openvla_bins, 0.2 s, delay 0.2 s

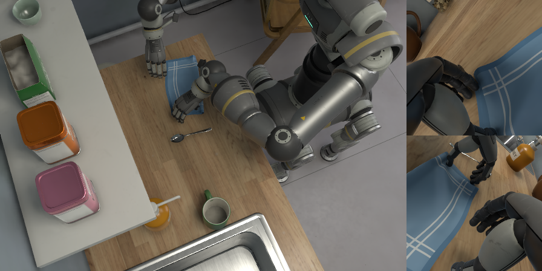R -138 -231 1405, -1 38 92, 14 91 -38, 50, tips 12 8 104, 18 70 105, 4 71 106, -10 71 102, -23 73 92. L -55 -80 1389, 4 45 89, 91 -38 15, 49, tips 12 -7 104, 17 -70 105, 3 -67 105, -11 -68 103, -23 -69 92. Camera 1275, 0 -37 -93

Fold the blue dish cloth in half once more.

128 128 128 128 128 128 158 128 128 128 128 128 128 128 128 128 128 128 128 128 128 128 129 128 129 128 129 131 179 128 128 128 128 128 128 128 128 128 128 128 128 128 127 128
